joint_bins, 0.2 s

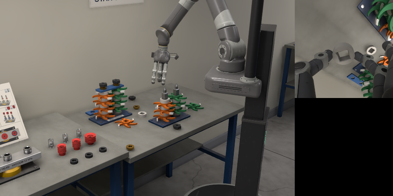R joints 40 27 22 120 -22 37 -123, 509 -155 204, 7 3 -100, -23 97 2, 46, tips 0 -37 176, 30 95 176, 0 33 178, -30 95 176. Torso joints 865. Base. Camera -224 1956 903, 34 -87 -35, -93 -36 1

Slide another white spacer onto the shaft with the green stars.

146 106 145 150 134 130 94 53 128 128 128 128 128 128 128 128 128 128 128 128 128 128 128 128
